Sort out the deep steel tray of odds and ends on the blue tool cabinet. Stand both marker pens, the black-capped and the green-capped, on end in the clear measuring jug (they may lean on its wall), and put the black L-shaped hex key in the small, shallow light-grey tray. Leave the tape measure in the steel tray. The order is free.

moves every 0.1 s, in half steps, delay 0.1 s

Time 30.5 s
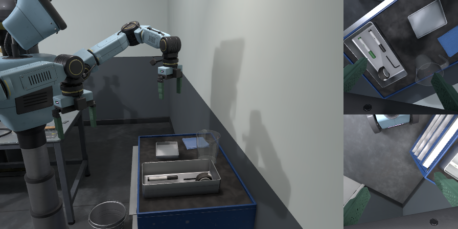C520 R420588448499600500562500579110e371542393 L496579527500600500563500578110e450515585

hold
E490491
E465470
E434444
E413425
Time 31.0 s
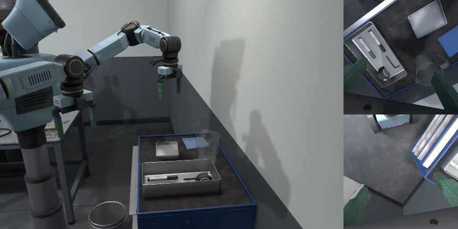C520 R420588448499600500562501579110e371542393 L496579527500600500563500578110e450515585

E413425
E436445
hold
hold
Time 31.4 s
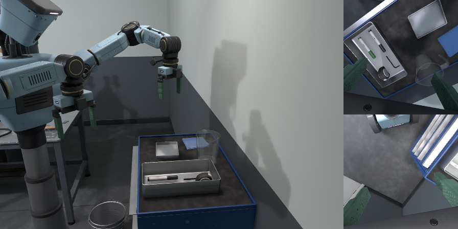C520 R420588448499600500562501579110e371542393 L496579527500600500563500578110e450515585

hold
hold
hold
hold
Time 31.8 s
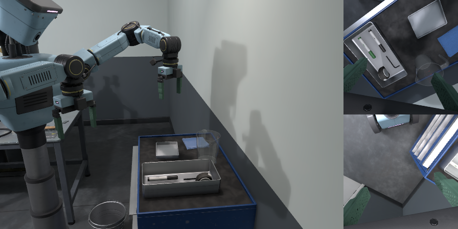C520 R420588448499600500562501579110e371542393 L496579527500600500563500578110e450515585

hold
L500500502
L503500506498496500500
L508498515498492500500
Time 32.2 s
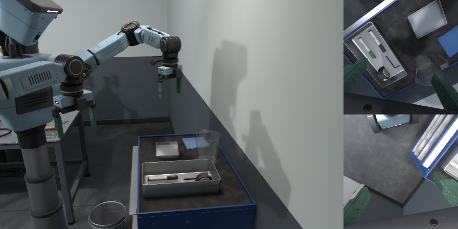C520 R420588448499600500562501579110e371542393 L496579527500600500563500578110e450515585

L512498523496488500500
L515500532494484501500
L518502540492480503500e489516527
L519504546490476503500e487520531
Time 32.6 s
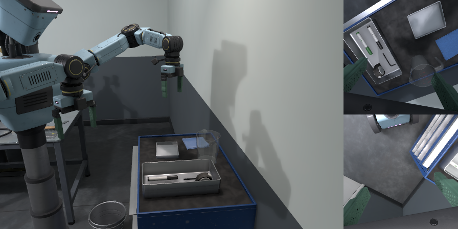C520 R420588448499600500562500579110e371542393 L499579533500600496554503584110e449518589

L521508550488472503500e486530537
L520514554487470505500e486540539
L518522554487468509500e486546537
L515532552485468510500e491554533
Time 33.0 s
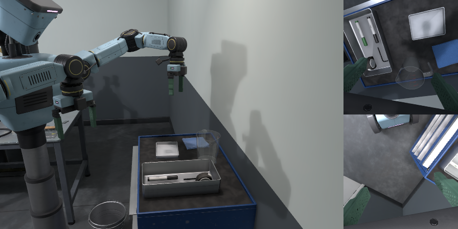C520 R420588448499600500562500579110e371542393 L503581544499599486535513593110e446524597

L514540544483468512500
L512548535482470514500
L510558523482470516500e500574516
L507564507482474518500e507580507
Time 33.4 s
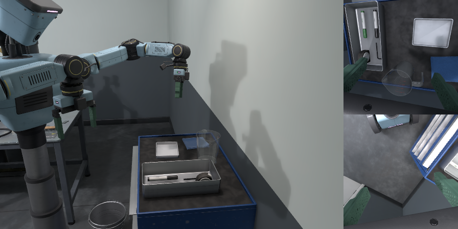C520 R420588448499600500562500579110e371542393 L506590553494596473511528595110e444537603

L505568486482478522500e513584495
L503568470483480524500e520580482
L501568450486484523500e525576470
L501560432488490521500e530566459
